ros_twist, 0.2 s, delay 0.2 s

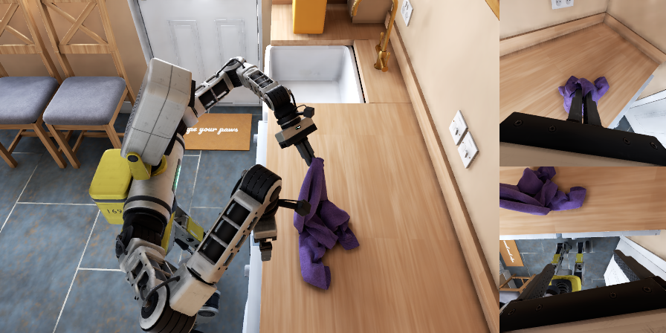R 366 -224 1253, -1 9 -100, 16 -98 -9, 110. L 503 56 1179, 48 -59 -65, -77 -63 0, 5. Base. Camera 387 -644 1998, -6 64 -77, 100 4 -4

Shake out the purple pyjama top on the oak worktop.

right_twist: {linear: {x: 0.000, y: 0.000, z: 0.000}, angular: {x: 0.00, y: 0.00, z: 0.00}}
right_gripper: {position: 0.110}
left_twist: {linear: {x: -0.074, y: 0.142, z: -0.160}, angular: {x: 0.20, y: 0.13, z: -0.10}}
left_gripper: {position: 0.003}
cmd_vel: {linear: {x: 0.000, y: 0.000}, angular: {z: 0.00}}
